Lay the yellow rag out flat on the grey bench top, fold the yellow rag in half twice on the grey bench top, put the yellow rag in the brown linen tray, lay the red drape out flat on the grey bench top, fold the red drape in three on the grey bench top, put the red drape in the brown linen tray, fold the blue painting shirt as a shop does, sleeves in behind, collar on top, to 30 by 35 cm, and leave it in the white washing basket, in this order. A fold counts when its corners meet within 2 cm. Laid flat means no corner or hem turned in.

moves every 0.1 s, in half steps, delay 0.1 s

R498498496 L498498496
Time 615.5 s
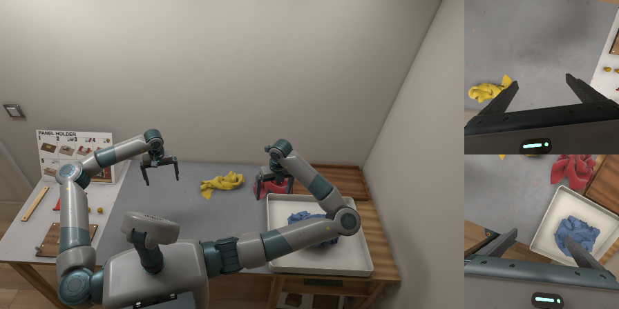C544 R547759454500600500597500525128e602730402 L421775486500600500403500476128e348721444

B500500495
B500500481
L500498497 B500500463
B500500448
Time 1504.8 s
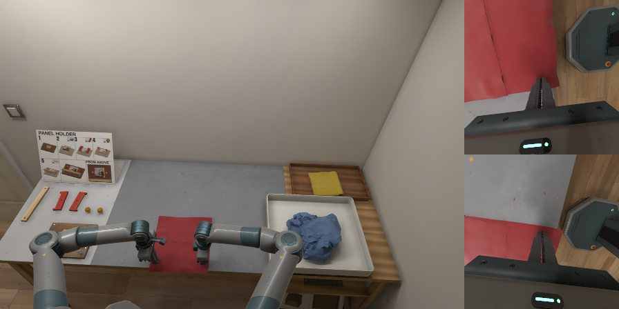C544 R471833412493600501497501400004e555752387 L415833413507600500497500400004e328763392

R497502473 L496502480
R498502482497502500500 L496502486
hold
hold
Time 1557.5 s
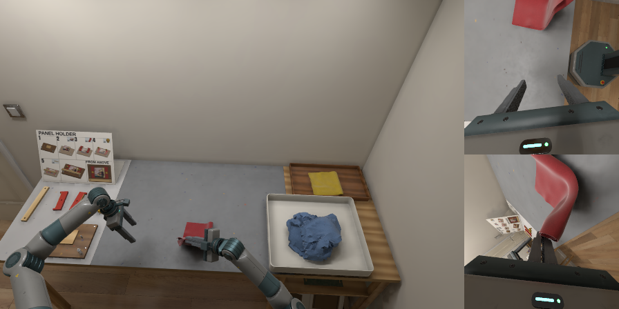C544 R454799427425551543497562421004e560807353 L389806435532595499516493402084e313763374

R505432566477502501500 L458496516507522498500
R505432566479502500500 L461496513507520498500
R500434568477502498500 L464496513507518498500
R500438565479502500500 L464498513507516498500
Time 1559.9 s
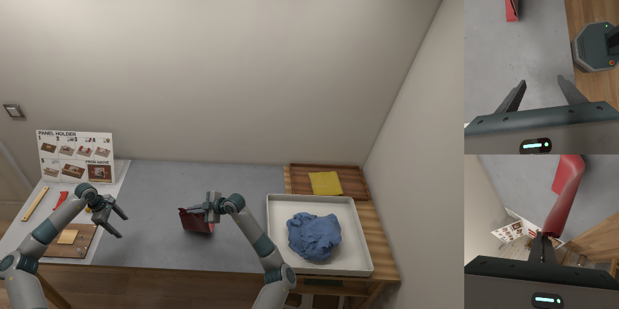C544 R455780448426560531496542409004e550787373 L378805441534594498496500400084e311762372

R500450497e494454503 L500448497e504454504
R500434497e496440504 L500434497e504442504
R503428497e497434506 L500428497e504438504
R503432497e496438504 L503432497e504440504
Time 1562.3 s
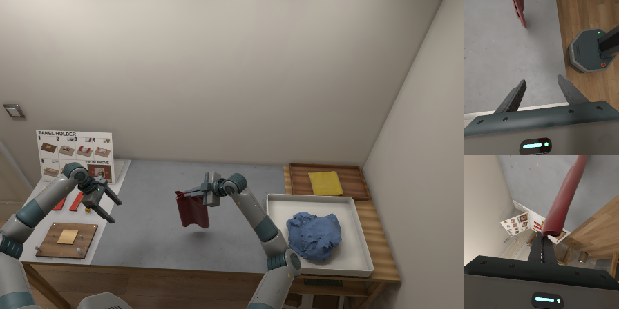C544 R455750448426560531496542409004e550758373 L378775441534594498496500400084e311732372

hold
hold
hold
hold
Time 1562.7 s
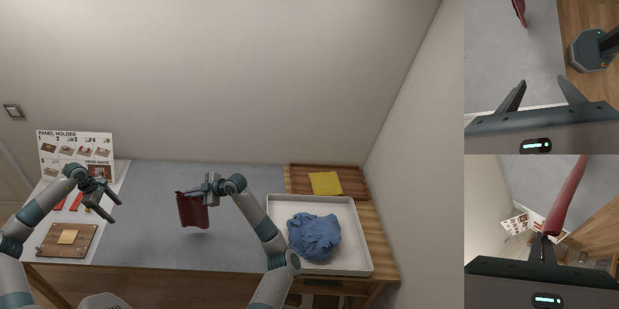C544 R455750448426560531496542409004e550757373 L378775441534594498496500400084e311732372

hold
hold
hold
hold
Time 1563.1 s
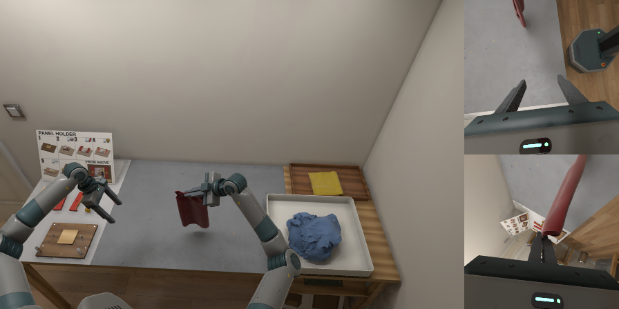C544 R455750448426560531496542409004e550757373 L378775441534594498496500400084e311732372

hold
hold
hold
hold
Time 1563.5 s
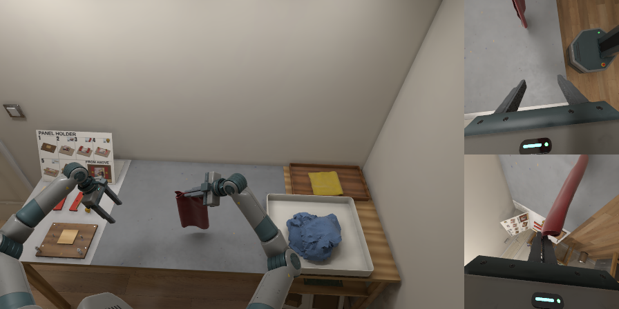C544 R455750448426560531496542409004e550757373 L378775441534594498496500400084e311732372

hold
hold
hold
hold
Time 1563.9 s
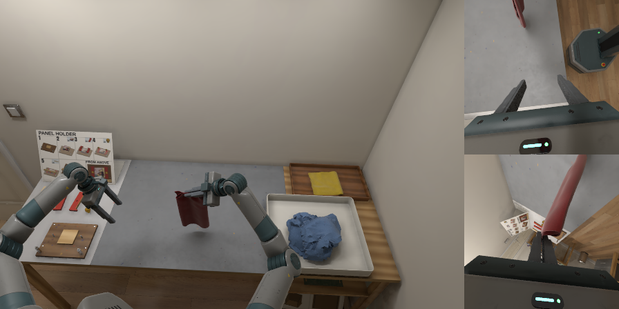C544 R455750448426560531496542409004e550757373 L378775441534594498496500400084e311732372

hold
hold
hold
hold
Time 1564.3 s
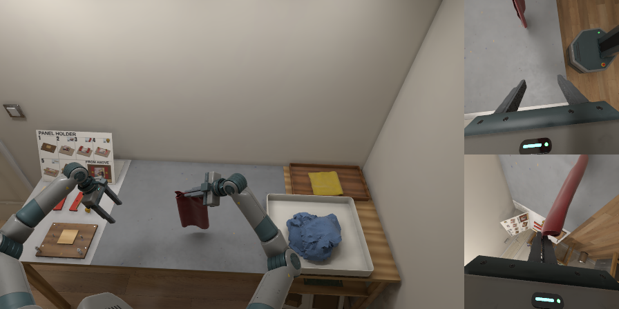C544 R455750448426560531496542409004e550757373 L378775441534594498496500400084e311732372

B502498500
B506492500
B513483500
B520474500
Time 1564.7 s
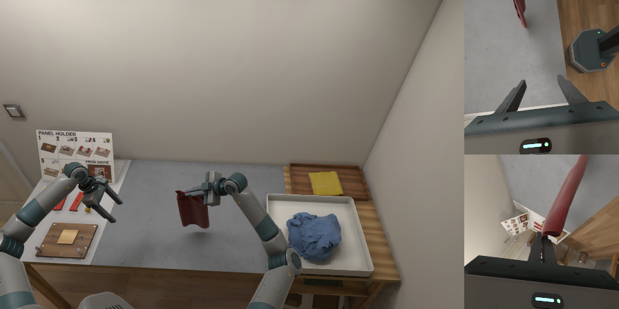C544 R458750450426560531496542409004e554758376 L380775443534594499496500400084e314732374

B526466500
B531460499
B535455499
B538451500
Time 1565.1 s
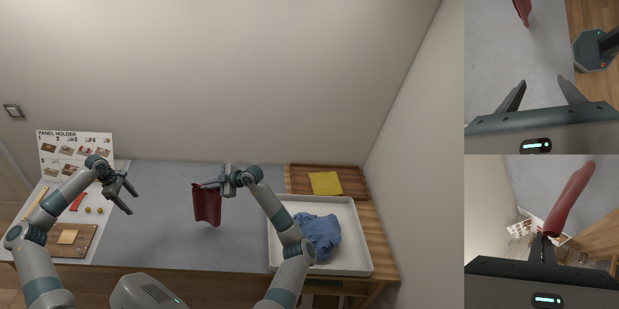C544 R477750463426560531496542409004e571758387 L399775455534594498496500400084e332732387

B540448500
B541447500
L503498497 B542447500
B541448499
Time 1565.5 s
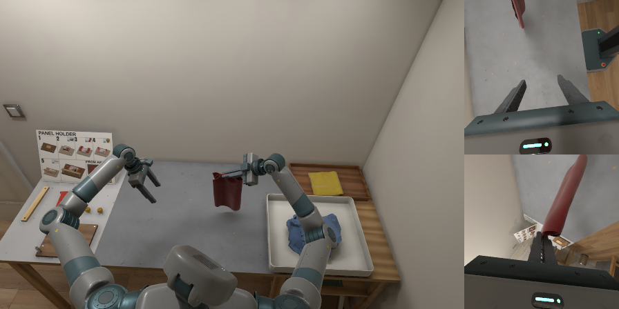C544 R500750479426560531496542409004e595757404 L422775472533594498496500400084e355732403

B538450499
B534455500
B531461500
B526467499
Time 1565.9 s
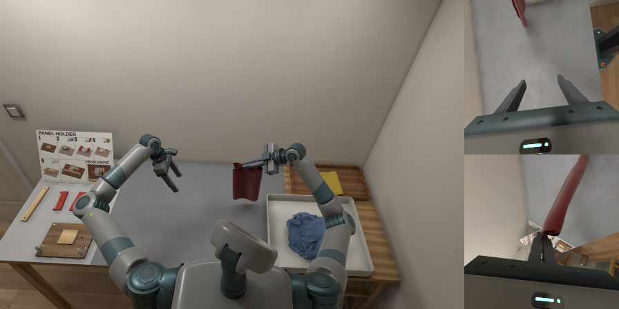C544 R519750492426560531496542409004e611757415 L441775485533594498496499400084e371732414

B520474500
B513482500
B507491500
hold
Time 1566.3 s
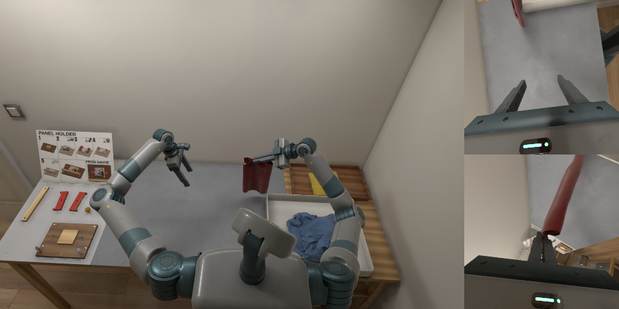C544 R530750499426560531496541409004e623757423 L452776492533594498496499400084e383732422

hold
hold
hold
hold
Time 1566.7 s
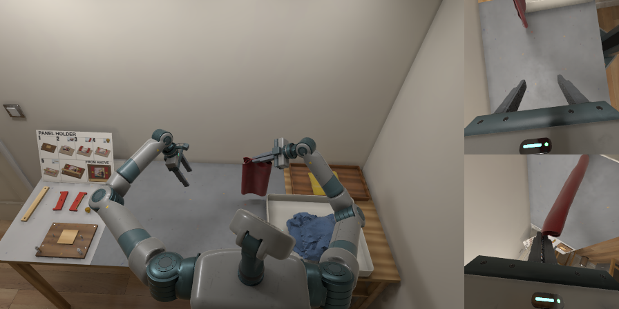C544 R529750498426560531496542409004e624757424 L451775491534594498496500400084e384732423

hold
hold
hold
hold
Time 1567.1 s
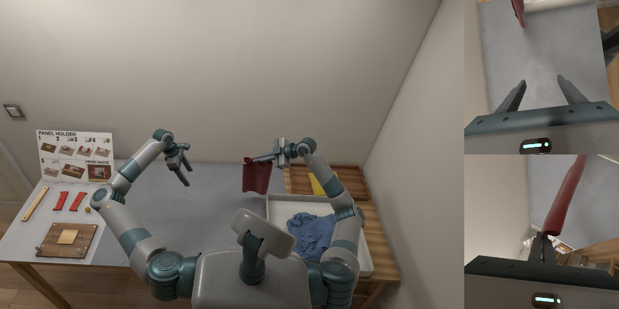C544 R529750499426560531496542409004e624757424 L451775492533594498496500400084e384732423

hold
hold
hold
hold
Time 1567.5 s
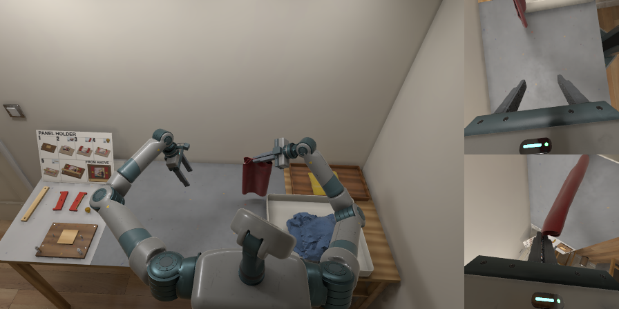C544 R529750499426560531496542409004e624757424 L451775492533594498496500400084e384732423

hold
hold
hold
hold
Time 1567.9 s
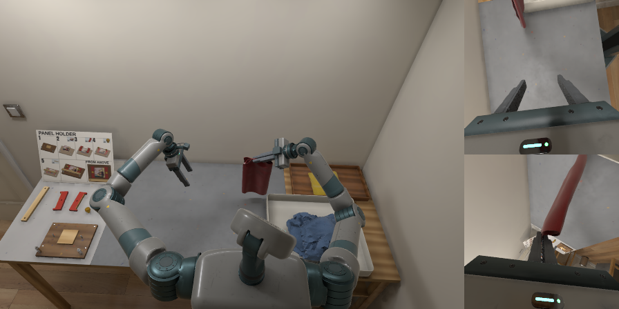C544 R529750499426560531496542409004e624757424 L451775492534594498496500400084e384732423

hold
hold
hold
hold
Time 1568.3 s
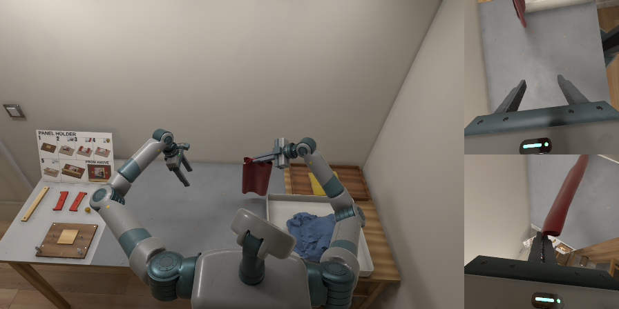C544 R529750499426560531496542409004e624757424 L451775492534594498496500400084e384732423

hold
R504498498
R512496508500504500500 L500498494
R525492520500510500500 L501498490
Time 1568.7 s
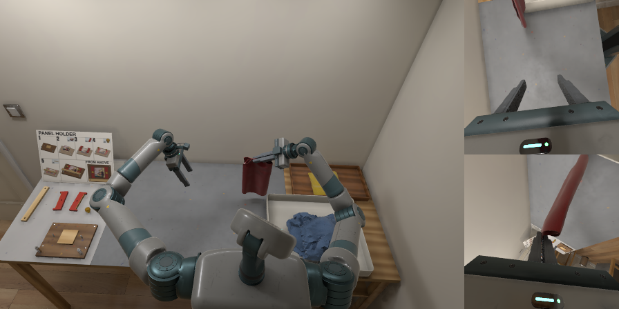C544 R530750499426560531496542409004e624757424 L451775492533594498496500400084e384732423

R546490539500518500500 L501498484
R563488552503524500500 L502496480
R578488563503530500500 L500496476
R584488568501532501500 L500496476
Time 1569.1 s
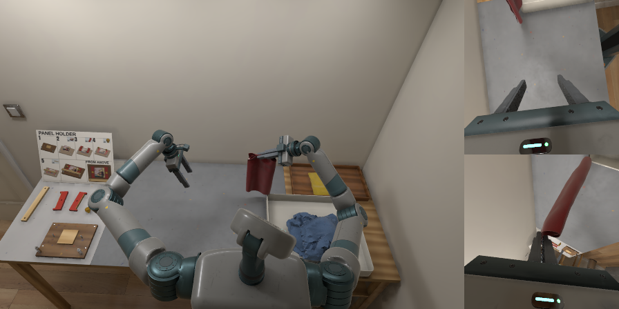C544 R538749507430560540485542411004e627756423 L451775489533594498496500400084e383732421

R587490568500534500500 L499496475
R588494567500534500500 L500498473501500499500
R589494562499536501500 L501500472
R592494556499536501500 L501502469
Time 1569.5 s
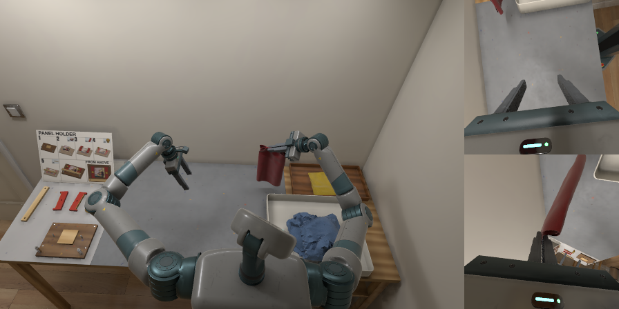C544 R552748518439560551469542415004e631753422 L451775485534594499496500400084e380733419

R596494549496536502500 L501500469
R598496543496536502500 L501500469
R598498538496536502500e517496491 L500498470
R596500534497536500500 L500498470
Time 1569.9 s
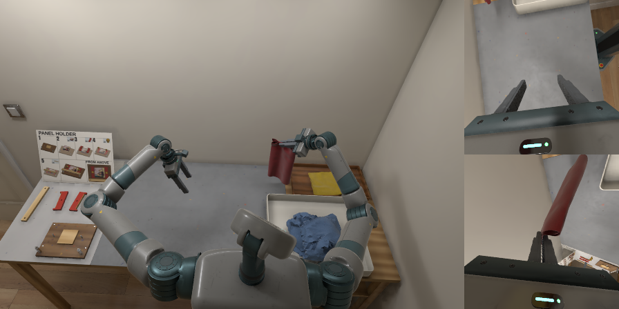C544 R568747526449561561452539421004e634751420 L451776481534594499496501400084e377733416

R595502529499538499500 L499496472
R595502527499538499500 L500496473
R592504524499538499500 L500496473
R593504522499538499500 L500498473
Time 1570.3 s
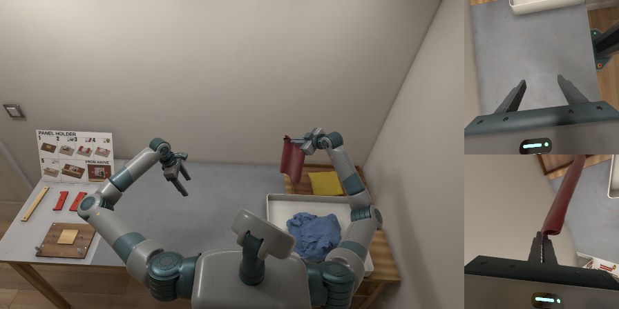C544 R581748530461561569439538431004e637751418 L451776477534594499496500400084e376733414

R594506521500536500500 L499498472
R594506518500536500500 L499498472
R598506517500536500500 L500498473
R604504513500538500500 L502498474
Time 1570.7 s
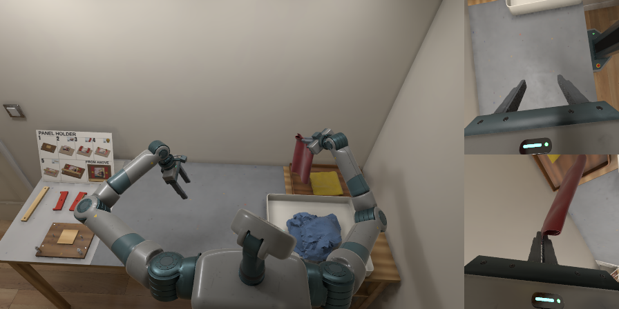C544 R596749534476562575426538444004e640751416 L451776473534594499496500400084e374733412

R607504510500538500500 L501498472
R608502509500536500500e509502490 L500498470
R608502506500534500500 L500498470
R609504505499534501500 L499498472
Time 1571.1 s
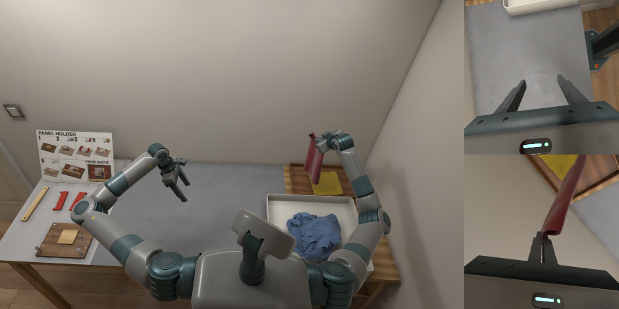C544 R615750536492562578415537462004e643750413 L451776468534594499496501400084e371733408

R609506505499534501500 L499498472
R608508503497532503500 L499498472
R608512503500532503500 L499498472
R608514503500530503500 L499498472
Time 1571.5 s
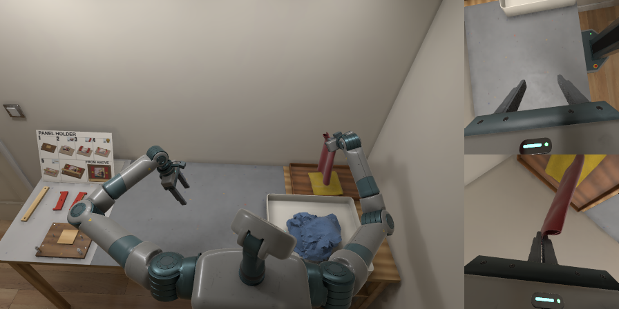C544 R631752537504563577410536476004e645749412 L450775465534594499496501400084e370733407

R609516505500530503500 L499498475
R608516506501528501500 L499498475
R608516503501526501500 L500498476
R608518501500522500500 L502496474
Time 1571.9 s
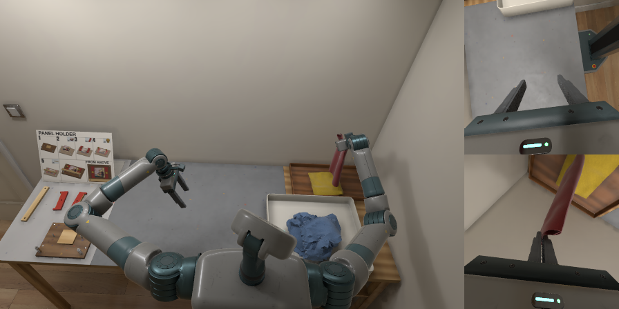C544 R648755539515563576407534490004e647748411 L450775461534594499496500400084e368732404

R606518496500520500500 L499496475
R606518494501516499500 L497498476
R604518492503514500500 L496498478
R600516494503510500500 L499500480
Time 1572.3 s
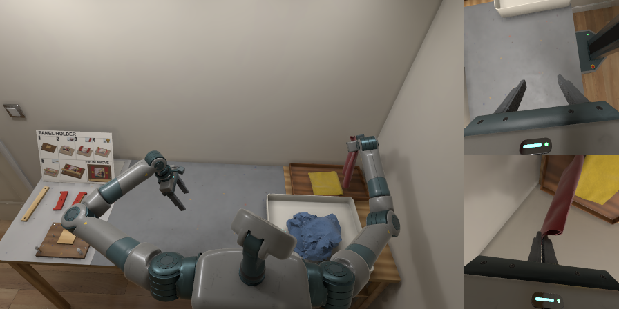C544 R668759538524563574406534501004e649746409 L450775457534594499496500400084e366732401

R580512495 L501500484
R556508494500504500500 L499500489
R529504494
R513500495
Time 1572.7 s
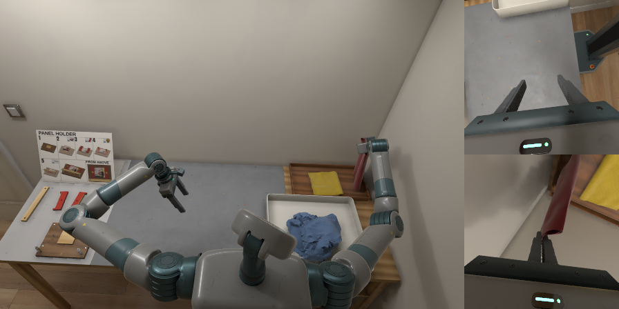C544 R679761538525563573406534504004e651745408 L450775455534594499496500400084e365732400

hold
hold
hold
hold
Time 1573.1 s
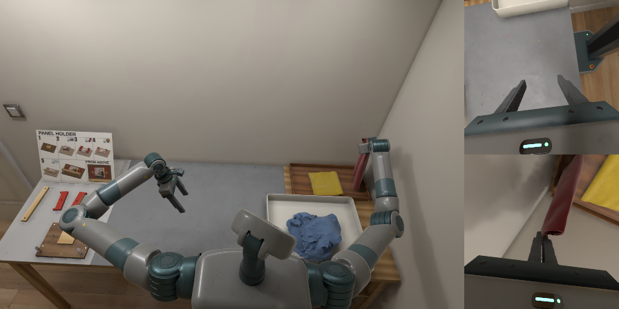C544 R679761538526563573406534504004e651745408 L450776455534594499496500400084e365732400

hold
R497496497
L499500499
hold
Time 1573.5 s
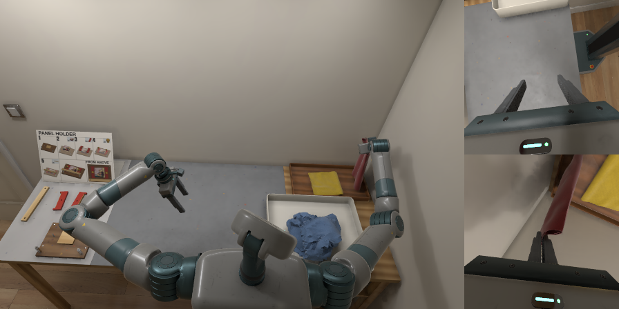C544 R679761538526563573406534504004e651745408 L450776455534594499496500400084e365732400

hold
hold
hold
hold
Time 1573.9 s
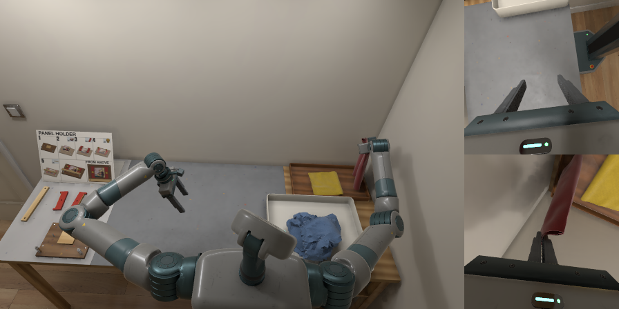C544 R679761538526563573406534504004e651745408 L450776455534594499496500400084e365732400

R498498496
hold
hold
hold
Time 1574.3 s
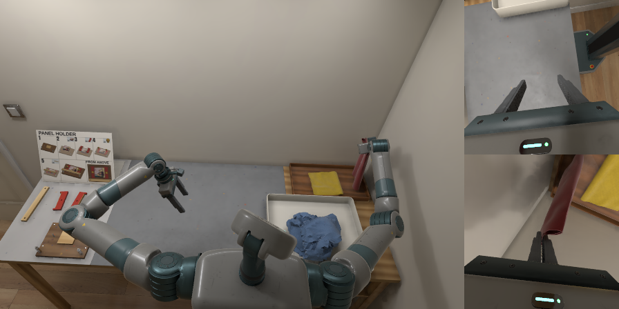C544 R679761538526563573406534504004e651745408 L450776455534594499496500400084e365732400

hold
hold
hold
hold
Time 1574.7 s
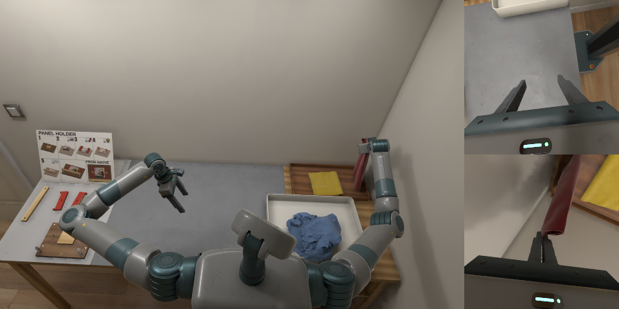C544 R679761538526563573406534504004e651745408 L450776455534594499496500400084e365732400

hold
hold
hold
hold
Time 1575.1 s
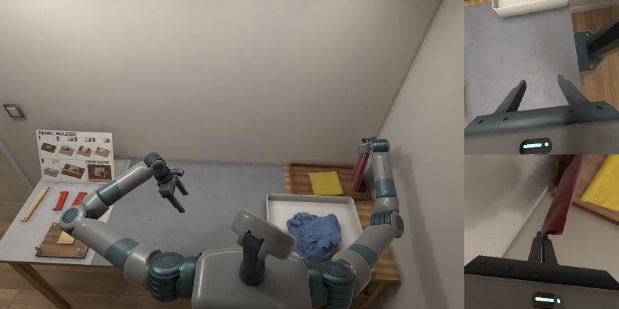C544 R679761538526563573406534504004e651745408 L450776455534594499496500400084e365732400

hold
hold
hold
hold
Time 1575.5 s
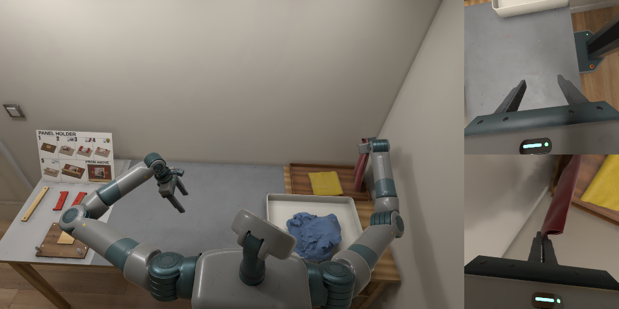C544 R679761538526563573406534504004e651745408 L450776455534594499496500400084e365732400

hold
hold
hold
hold
R499504499501502499500e489510506
